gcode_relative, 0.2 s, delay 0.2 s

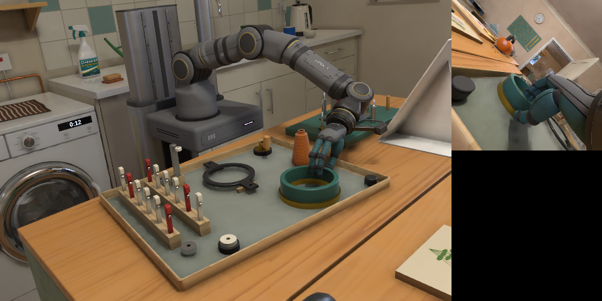R 629 -106 894, 7 -50 -87, 11 -86 50, 30, tips 13 18 104, 18 61 105, 4 60 105. Base. Camera 1107 -754 1264, -72 59 -36, 66 75 -9

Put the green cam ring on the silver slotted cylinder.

G91 G1 X0.0 Y0.0 Z0.0 A0.0 B0.0 C0.0 S16.6
M100 (thumb) 0.1 2.0 0.0
M100 (index) 0.0 -2.1 0.0
M100 (middle) 0.0 -3.4 0.1
